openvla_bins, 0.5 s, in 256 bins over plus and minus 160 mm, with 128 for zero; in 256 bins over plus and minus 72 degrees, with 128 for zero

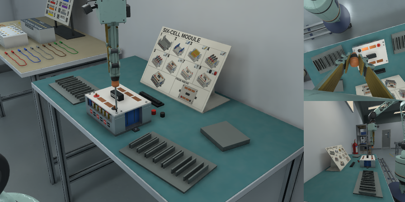R -129 -114 1078, 0 89 46, -26 -45 86, 29. Camera 668, 0 -89 -46

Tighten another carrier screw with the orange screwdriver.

128 133 130 128 128 128 21
